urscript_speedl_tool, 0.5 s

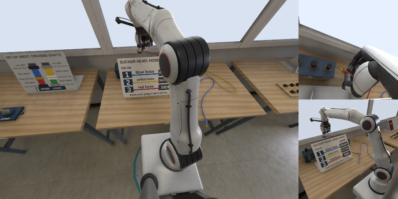R -54 422 712, -4 99 -11, 29 12 95, 0, tips 26 52 155, 26 79 157, 9 64 89, -15 61 79, -32 60 72. Base. Camera 1518, 0 83 56, 100 0 0

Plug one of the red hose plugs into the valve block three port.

speedl(in_tool([0.036, -0.016, 0.089, 0.41, -0.01, 0.59]), a=5)
rq_move(255)
set_thumb([0.002, 0.013, -0.007])
set_index([0.002, -0.012, -0.008])
set_middle([0.000, 0.000, 0.000])
set_ring([0.000, 0.000, 0.000])
set_little([0.000, 0.000, 0.000])
set_base([0.000, 0.000, 0.000])
